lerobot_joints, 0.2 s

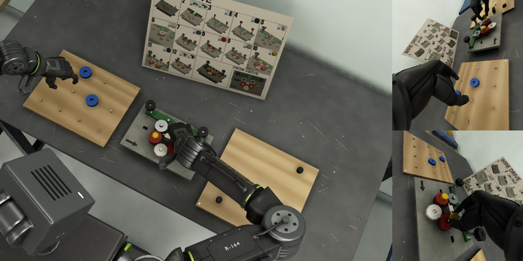R joints 82 47 -107 118 46 -42 46, 461 -74 97, 2 2 -100, 71 70 2, 6, tips 14 26 104, 14 52 105, 6 38 53, -8 36 47, -18 35 43. L joints 76 81 -90 118 87 -42 -9, 449 277 147, 0 0 -100, -71 70 0, 28, tips 12 -12 104, 12 -67 105, 5 -37 62, -8 -34 55, -18 -33 50. Torso joints 809. Base. Camera 34 -251 1396, 35 10 -93, 46 -89 8
{"right_j1.pos": 82.3, "right_j2.pos": 46.6, "right_j3.pos": -107.2, "right_j4.pos": 118.4, "right_j5.pos": 46.0, "right_j6.pos": -42.0, "right_j7.pos": 46.1, "right_grip.pos": 8, "right_thumb_x.pos": 13.8, "right_thumb_y.pos": 26.2, "right_thumb_z.pos": 104.2, "right_index_x.pos": 13.8, "right_index_y.pos": 52.0, "right_index_z.pos": 104.9, "right_middle_x.pos": 5.7, "right_middle_y.pos": 37.8, "right_middle_z.pos": 53.0, "right_ring_x.pos": -8.3, "right_ring_y.pos": 35.7, "right_ring_z.pos": 46.6, "right_little_x.pos": -18.0, "right_little_y.pos": 35.1, "right_little_z.pos": 42.5, "left_j1.pos": 75.6, "left_j2.pos": 80.8, "left_j3.pos": -89.9, "left_j4.pos": 118.4, "left_j5.pos": 86.9, "left_j6.pos": -41.8, "left_j7.pos": -9.1, "left_grip.pos": 34, "left_thumb_x.pos": 12.4, "left_thumb_y.pos": -11.5, "left_thumb_z.pos": 104.4, "left_index_x.pos": 12.5, "left_index_y.pos": -67.0, "left_index_z.pos": 105.4, "left_middle_x.pos": 5.2, "left_middle_y.pos": -36.5, "left_middle_z.pos": 62.2, "left_ring_x.pos": -8.3, "left_ring_y.pos": -33.9, "left_ring_z.pos": 55.2, "left_little_x.pos": -17.9, "left_little_y.pos": -32.8, "left_little_z.pos": 49.9, "t1.pos": 809.4, "forward.pos": 0.0, "left.pos": 0.0, "turn_left.pos": 0.0}

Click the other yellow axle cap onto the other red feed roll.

{"right_j1.pos": 82.3, "right_j2.pos": 46.8, "right_j3.pos": -107.2, "right_j4.pos": 118.5, "right_j5.pos": 46.0, "right_j6.pos": -41.9, "right_j7.pos": 46.0, "right_grip.pos": 0, "right_thumb_x.pos": 14.8, "right_thumb_y.pos": 36.9, "right_thumb_z.pos": 101.1, "right_index_x.pos": 15.0, "right_index_y.pos": 42.7, "right_index_z.pos": 101.8, "right_middle_x.pos": 5.7, "right_middle_y.pos": 37.3, "right_middle_z.pos": 53.7, "right_ring_x.pos": -8.4, "right_ring_y.pos": 35.9, "right_ring_z.pos": 46.3, "right_little_x.pos": -17.7, "right_little_y.pos": 35.1, "right_little_z.pos": 42.5, "left_j1.pos": 75.6, "left_j2.pos": 80.8, "left_j3.pos": -89.9, "left_j4.pos": 118.4, "left_j5.pos": 86.8, "left_j6.pos": -41.8, "left_j7.pos": -9.1, "left_grip.pos": 35, "left_thumb_x.pos": 12.4, "left_thumb_y.pos": -11.4, "left_thumb_z.pos": 104.4, "left_index_x.pos": 12.5, "left_index_y.pos": -66.8, "left_index_z.pos": 105.4, "left_middle_x.pos": 5.2, "left_middle_y.pos": -36.5, "left_middle_z.pos": 62.3, "left_ring_x.pos": -8.3, "left_ring_y.pos": -33.8, "left_ring_z.pos": 54.6, "left_little_x.pos": -17.4, "left_little_y.pos": -32.9, "left_little_z.pos": 49.3, "t1.pos": 809.4, "forward.pos": 0.1, "left.pos": 0.0, "turn_left.pos": 0.0}
